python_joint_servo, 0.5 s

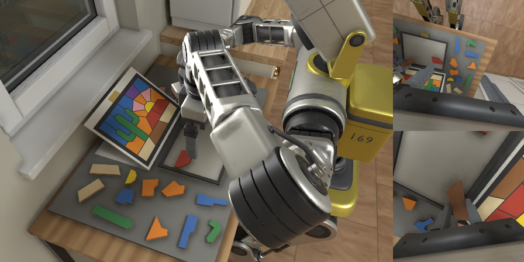R joints 66 30 -76 104 -110 96 116, 411 -90 70, 1 0 -100, 71 70 1, 34. L joints -12 128 46 130 -44 86 -122, 269 211 330, 0 0 -100, 0 100 0, 110. Torso joints 406. Base. Camera 132 637 839, 22 -63 -75, -94 -33 0
right.servo_j([1.148, 0.524, -1.324, 1.817, -1.924, 1.678, 2.021])
right.gripper.move(0.034)
left.servo_j([-0.218, 2.230, 0.807, 2.272, -0.763, 1.496, -2.125])
left.gripper.move(0.110)
torso.move(0.406)
base.move(0.000, 0.000, 0.000)

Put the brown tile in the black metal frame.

right.servo_j([1.110, 0.424, -1.298, 1.782, -1.970, 1.713, 2.455])
right.gripper.move(0.032)
